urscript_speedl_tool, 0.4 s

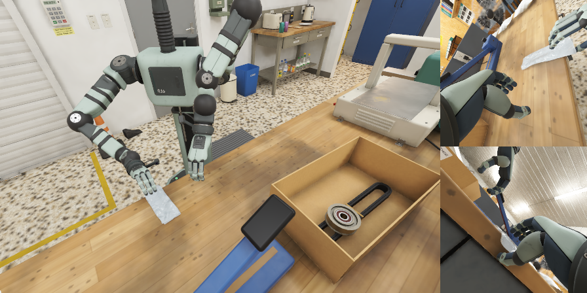R -247 523 431, 49 53 -69, 31 -85 -42, 49, tips 13 8 104, 17 70 105, 3 71 105, -11 71 102. L -89 447 449, 1 100 -1, 22 0 98, 50, tips 13 -8 105, 17 -70 105, 4 -71 105, -10 -71 102. Camera 522, -3 62 78, 100 5 0

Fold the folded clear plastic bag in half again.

speedl(in_tool([-0.001, 0.019, -0.014, 0.00, 0.00, 0.00]), a=5) # right
rq_move(147) # right
set_thumb([0.000, 0.013, 0.000]) # right
set_index([0.000, -0.017, 0.000]) # right
set_middle([0.000, -0.017, 0.000]) # right
set_ring([0.000, -0.017, 0.000]) # right
speedl(in_tool([0.000, 0.000, 0.000, 0.00, 0.00, 0.00]), a=5) # left
rq_move(98) # left
set_thumb([0.000, 0.000, 0.000]) # left
set_index([0.000, 0.000, 0.000]) # left
set_middle([0.000, 0.000, 0.000]) # left
set_ring([0.000, 0.000, 0.000]) # left
